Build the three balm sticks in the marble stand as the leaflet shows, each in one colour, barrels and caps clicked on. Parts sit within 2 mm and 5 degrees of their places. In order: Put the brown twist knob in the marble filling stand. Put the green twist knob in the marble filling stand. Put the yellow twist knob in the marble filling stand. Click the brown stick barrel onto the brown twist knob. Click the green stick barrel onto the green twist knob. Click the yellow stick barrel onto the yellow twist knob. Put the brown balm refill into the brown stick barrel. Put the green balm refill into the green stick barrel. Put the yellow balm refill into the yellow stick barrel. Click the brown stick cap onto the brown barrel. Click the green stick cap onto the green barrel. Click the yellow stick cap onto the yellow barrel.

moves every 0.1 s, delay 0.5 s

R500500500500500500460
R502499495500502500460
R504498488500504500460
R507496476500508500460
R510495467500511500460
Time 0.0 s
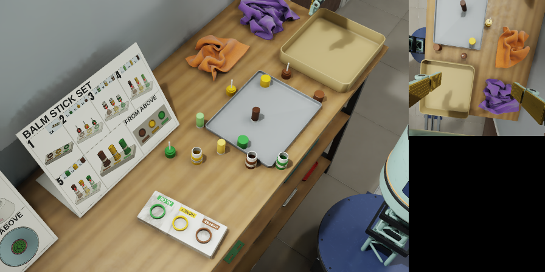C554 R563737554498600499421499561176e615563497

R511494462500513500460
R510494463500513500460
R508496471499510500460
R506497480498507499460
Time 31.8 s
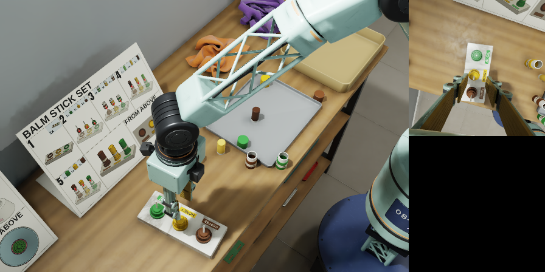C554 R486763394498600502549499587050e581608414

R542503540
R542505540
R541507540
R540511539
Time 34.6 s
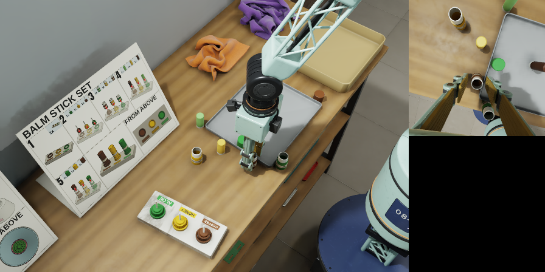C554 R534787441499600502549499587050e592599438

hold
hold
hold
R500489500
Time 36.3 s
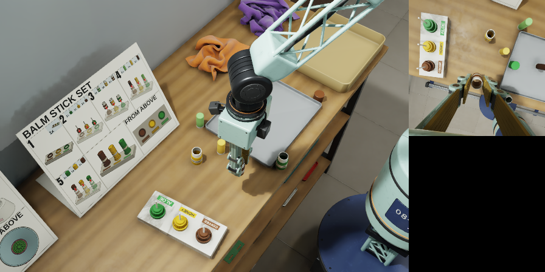C554 R519761416500600504548497588032e603594424

R475504456
R478515462
R485524476
R492529488
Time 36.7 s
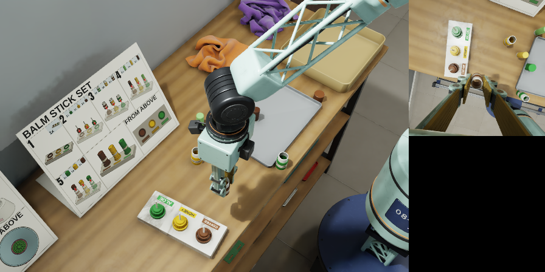C554 R508755396500600503548497588032e598597416

R497528497
R499525499
R500522500
R500518500
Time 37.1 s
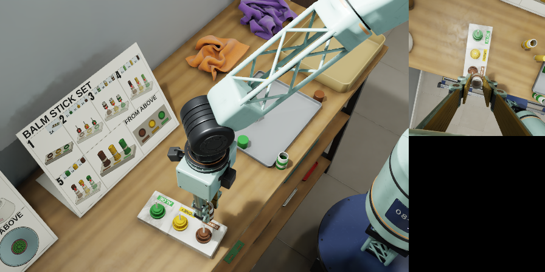C554 R500760381501600504548497588032e589603407

R500510501
hold
hold
hold
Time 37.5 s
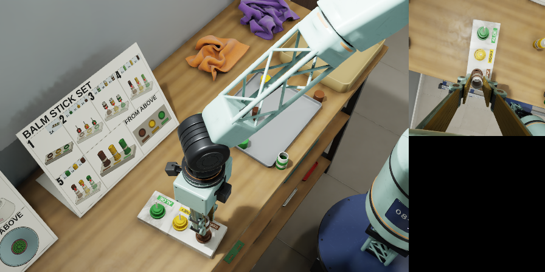C554 R499770380500600502548499588032e584607406

hold
R500502500
R500504500
R500505500
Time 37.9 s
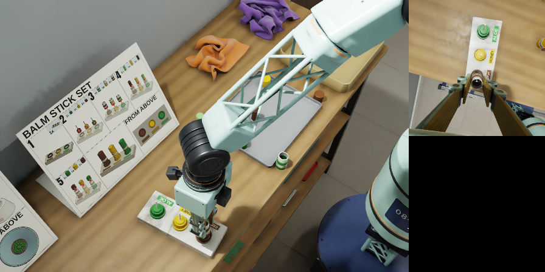C554 R499773380499600502548499588032e583608406

R500505500
R500505500
R500506500
R500507500
R500508500
R500509500
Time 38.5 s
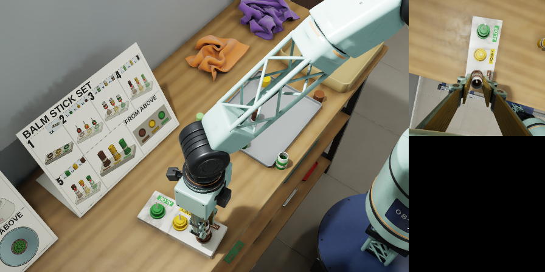C554 R499774380499600502548499588032e582609405

R500509500
R501508500
hold
hold
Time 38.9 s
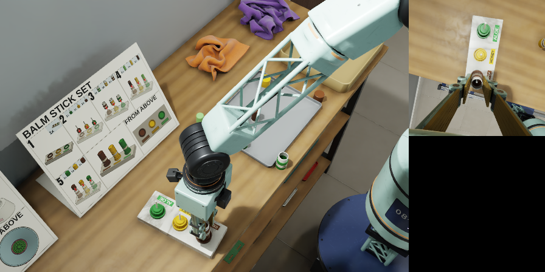C554 R499775380499600502548499588032e581609405

R500504500
R500501500500500499518
hold
hold
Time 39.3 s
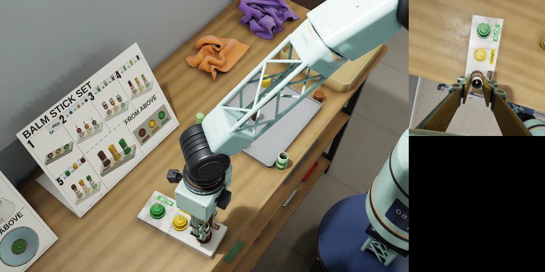C554 R499776380499600502548499588032e581609405

R500500500
hold
hold
hold
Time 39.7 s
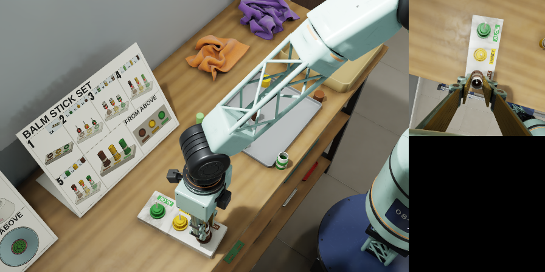C554 R499776380499600502548499588032e581609405

hold
R500489500
R501477500
R506465505
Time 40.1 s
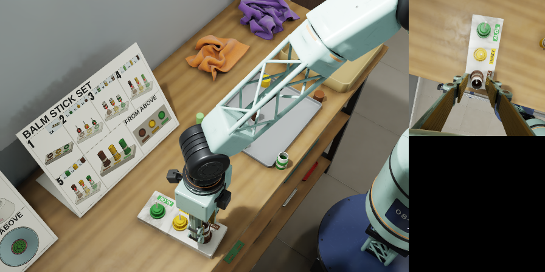C554 R499776380499600502548499588050e581609405

R512464512
R523470525
R533481534
R539494540
R540501541
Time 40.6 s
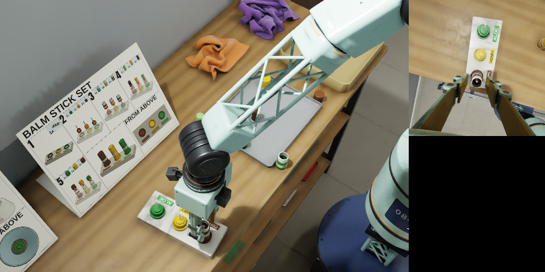C554 R499770381499600502548499588050e586606407

R540506542
R540507541
R540507541
R541507541
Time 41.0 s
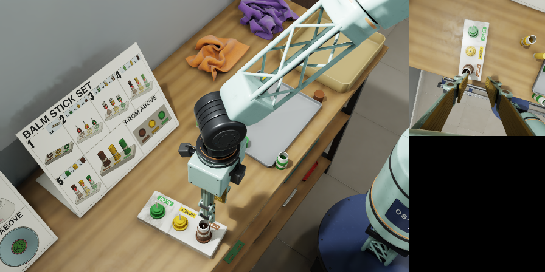C554 R509759391498600501548500588050e599597415

R541507541
R540508541
R539511541
R538515541
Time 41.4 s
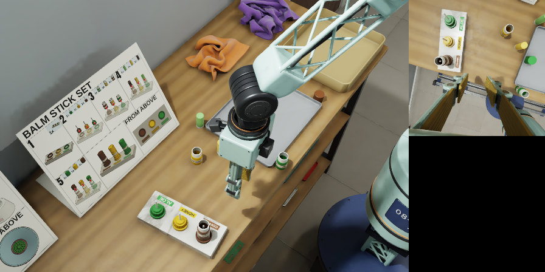C554 R526761408498600500548501588050e610591423

R536520537
R531524531
R520524520
R510521510
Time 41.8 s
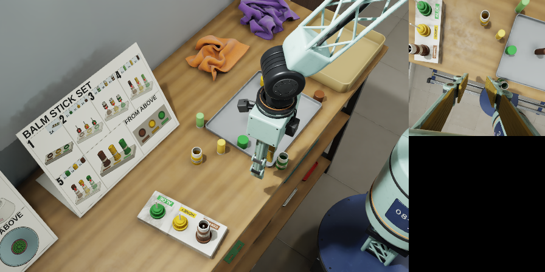C554 R542764425498600500548501588050e619587431

R503513503
hold
hold
hold
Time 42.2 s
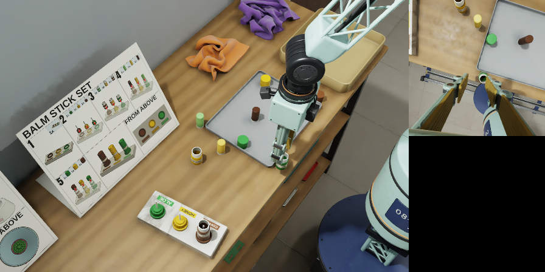C554 R555773439498600500548501588050e618587437

R499509500
R499517500
R499521501
R500516501
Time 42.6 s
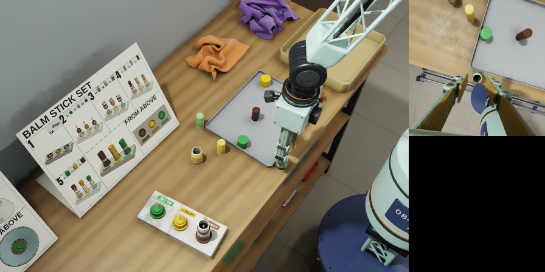C554 R557777440499600501548499588050e615589437

R500512500
R500510500
R501507500
hold
